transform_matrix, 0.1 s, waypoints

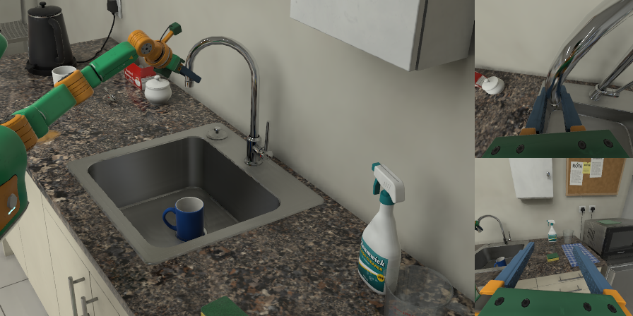R 248 -252 1245, 81 58 -7, 57 -81 -13, 80. L 318 700 1129, 37 68 -63, 87 -49 -2, 23. Camera 812 -968 1859, -19 85 -49, 98 22 1
right matrix: 0.134 0.573 0.808 0.248 -0.062 -0.809 0.584 -0.252 0.989 -0.129 -0.073 1.245; gripper: 0.080
left matrix: 0.328 0.869 0.369 0.318 0.540 -0.493 0.682 0.700 0.775 -0.024 -0.631 1.129; gripper: 0.023

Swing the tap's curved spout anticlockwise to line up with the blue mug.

right matrix: 0.132 0.572 0.809 0.246 -0.063 -0.810 0.583 -0.251 0.989 -0.128 -0.071 1.245
left matrix: 0.331 0.871 0.362 0.315 0.539 -0.490 0.685 0.681 0.774 -0.031 -0.632 1.129; gripper: 0.020
